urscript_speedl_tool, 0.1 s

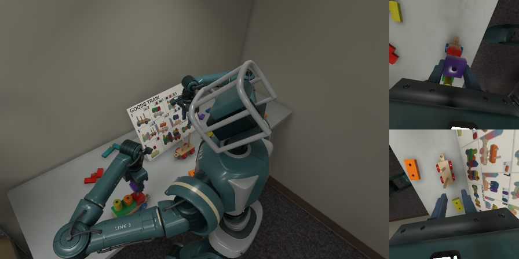R 19 728 900, 0 100 0, -69 0 72, 34. L -171 786 533, 0 100 1, 70 1 -72, 44. Base. Camera 938, 5 66 75, 100 -8 0

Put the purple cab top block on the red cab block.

speedl(in_tool([0.000, 0.000, 0.000, 0.00, 0.00, 0.00]), a=5) # right
rq_move(176) # right
speedl(in_tool([0.000, -0.010, 0.052, 0.00, 0.00, -0.09]), a=5) # left
rq_move(174) # left
set_base([0.000, 0.000, 0.00])
